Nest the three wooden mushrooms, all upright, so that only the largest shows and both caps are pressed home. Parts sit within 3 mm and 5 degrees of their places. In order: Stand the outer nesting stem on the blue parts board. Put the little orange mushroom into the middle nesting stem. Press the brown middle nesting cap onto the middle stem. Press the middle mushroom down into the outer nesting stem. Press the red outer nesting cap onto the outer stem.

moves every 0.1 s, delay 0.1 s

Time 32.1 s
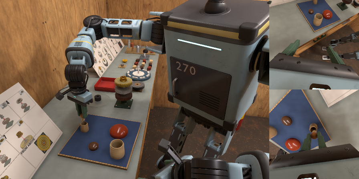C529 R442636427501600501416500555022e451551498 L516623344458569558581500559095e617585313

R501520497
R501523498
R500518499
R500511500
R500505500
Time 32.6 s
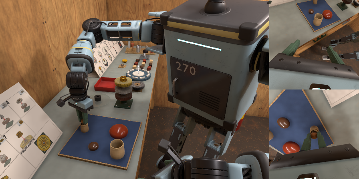C529 R442644426501600501416500555022e450555495 L516624344458569558581500559095e617585313

hold
R500501500
hold
R500500500
R500500500500500500515
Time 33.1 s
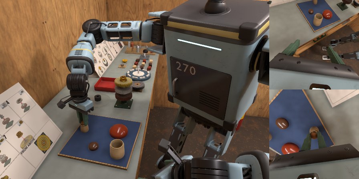C529 R442646426501600500416500555022e450556494 L516623344458569558581500559095e617585313

R500500500500500500513
hold
hold
R500498500500500500527
R502487498
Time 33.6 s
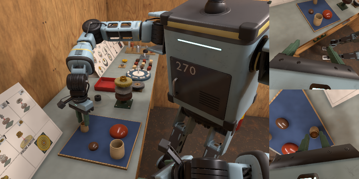C529 R442646426501600501416500555035e450556494 L516623344458569558581500559095e617585313

R505478494
R513482481e498491487
R520492468e496494471
R523498460e497499462
R522501460e499502460
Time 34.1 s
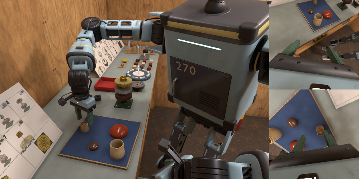C529 R447639419500600500416500555062e449552489 L516623344458569558581500559095e617585313

R519506464e500504463
R517512469e502508467
R512513478e502508476
R507511486
R504511495
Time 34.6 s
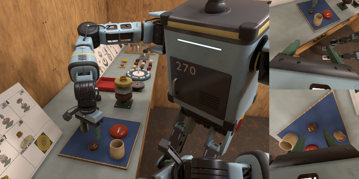C529 R457642401500600501416500555062e450555470 L516623344457569558581500559095e617585313

hold
hold
hold
hold
R499513499
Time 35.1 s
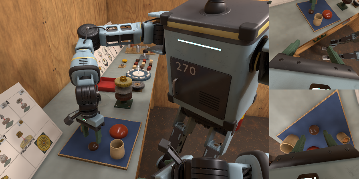C529 R458645399501600501416500555062e450556468 L516623344458569558581500559095e617585313

R498525499
R498528500
R498521500
R500512500
R500504500
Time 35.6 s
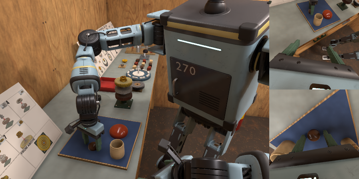C529 R457656399501600501416500555062e451562466 L516623344458569558581500559095e617585313

hold
hold
R500501500500500500471
hold
R500500500
hold
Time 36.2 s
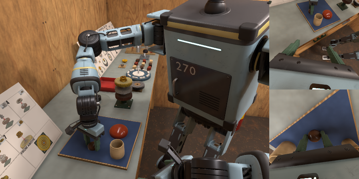C529 R457656399501600501416500555043e451563466 L516623344458569558581500559095e617585313

R500497500
R500482501
R500466503
R496458508
R491461516e497476523
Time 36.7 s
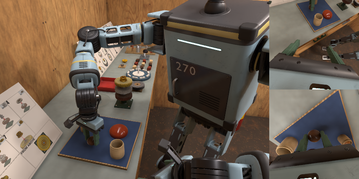C529 R457647400500600500416500555043e450559468 L516623344457569558581500559095e617585313

R482475527
R474490537
R472502541
R474503536
R480503528
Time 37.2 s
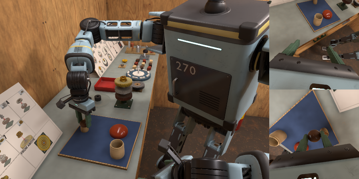C529 R445638417501600500416501555043e449552486 L516624344458569558581500559095e617585313

R486502520
R493500510
hold
hold
R500500500
hold
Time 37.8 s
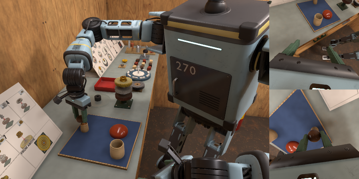C529 R440639424501600501416500555043e450553494 L516623344458569558581500559095e617585313

hold
hold
R503507504
R506513507
R505514506
R502511503e500501499
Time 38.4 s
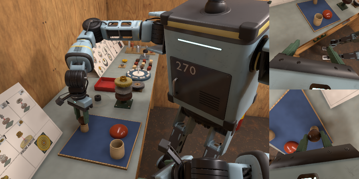C529 R442642426501600501417500555043e450554495 L516623344458569558581500559095e617585313

R501510501
R500509500
hold
R500502501
hold
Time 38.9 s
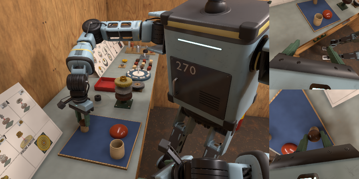C529 R442646426500600500416500555043e450555494 L516624344458569558581500559095e617585313

hold
hold
R500502499
R499505499
R500506500
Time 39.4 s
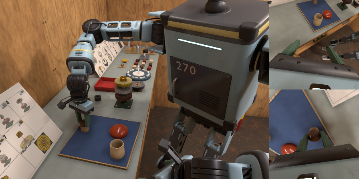C529 R442647426501600501416500555043e450556494 L516623344458569558581500559095e617585313

R500507500
hold
hold
R499490500
R499474500
